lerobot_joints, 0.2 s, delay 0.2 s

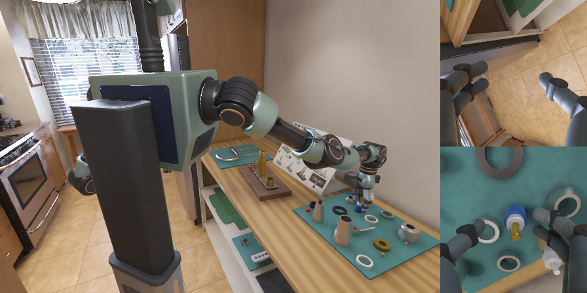R joints 36 41 35 33 -81 -43, 487 -633 918, 0 0 -100, 99 17 0, 57, tips 0 -43 146, 12 31 147, -12 31 147. L joints -22 19 121 1 -56 21, 459 326 953, 69 13 -72, -71 -8 -70, 60, tips 0 39 145, 12 -38 147, -12 -38 146. Torso joints 854. Base. Camera -434 -426 1498, 84 40 -37, 42 -91 -5
{"right_j1.pos": 36.2, "right_j2.pos": 41.4, "right_j3.pos": 35.2, "right_j4.pos": 32.7, "right_j5.pos": -81.1, "right_j6.pos": -43.0, "right_grip.pos": 45, "right_thumb_x.pos": 0.0, "right_thumb_y.pos": -43.2, "right_thumb_z.pos": 145.8, "right_index_x.pos": 11.5, "right_index_y.pos": 30.9, "right_index_z.pos": 146.8, "right_middle_x.pos": -11.5, "right_middle_y.pos": 30.9, "right_middle_z.pos": 146.8, "left_j1.pos": -22.3, "left_j2.pos": 18.7, "left_j3.pos": 120.8, "left_j4.pos": 0.6, "left_j5.pos": -55.5, "left_j6.pos": 21.5, "left_grip.pos": 48, "left_thumb_x.pos": 0.0, "left_thumb_y.pos": 39.1, "left_thumb_z.pos": 145.3, "left_index_x.pos": 11.5, "left_index_y.pos": -38.0, "left_index_z.pos": 146.8, "left_middle_x.pos": -11.5, "left_middle_y.pos": -38.4, "left_middle_z.pos": 146.4, "t1.pos": 854.0, "forward.pos": 0.0, "left.pos": 0.0, "turn_left.pos": 0.0}

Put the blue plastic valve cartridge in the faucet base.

{"right_j1.pos": 36.1, "right_j2.pos": 41.4, "right_j3.pos": 35.2, "right_j4.pos": 32.7, "right_j5.pos": -81.1, "right_j6.pos": -43.0, "right_grip.pos": 33, "right_thumb_x.pos": 0.0, "right_thumb_y.pos": -35.6, "right_thumb_z.pos": 144.8, "right_index_x.pos": 11.5, "right_index_y.pos": 25.5, "right_index_z.pos": 145.8, "right_middle_x.pos": -11.5, "right_middle_y.pos": 25.5, "right_middle_z.pos": 145.8, "left_j1.pos": -22.3, "left_j2.pos": 18.7, "left_j3.pos": 120.8, "left_j4.pos": 0.6, "left_j5.pos": -55.5, "left_j6.pos": 21.5, "left_grip.pos": 48, "left_thumb_x.pos": 0.0, "left_thumb_y.pos": 39.4, "left_thumb_z.pos": 145.3, "left_index_x.pos": 11.5, "left_index_y.pos": -38.3, "left_index_z.pos": 146.7, "left_middle_x.pos": -11.5, "left_middle_y.pos": -38.3, "left_middle_z.pos": 146.4, "t1.pos": 854.0, "forward.pos": 0.0, "left.pos": 0.0, "turn_left.pos": 0.0}
